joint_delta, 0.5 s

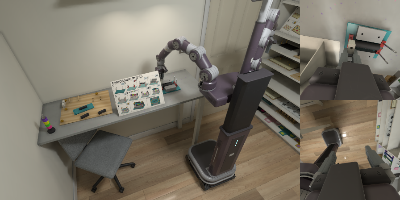R joints 59 10 1 116 0 52 -59, 231 -471 329, 0 0 -100, 0 -100 0, 94. L joints 24 45 20 74 0 41 -24, 496 379 129, 0 0 -100, -1 -100 0, 17. Torso joints 903. Base. Camera -844 913 1094, 73 -22 -65, -34 -94 -5

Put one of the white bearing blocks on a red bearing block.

L499512506496500486501483 B500500500
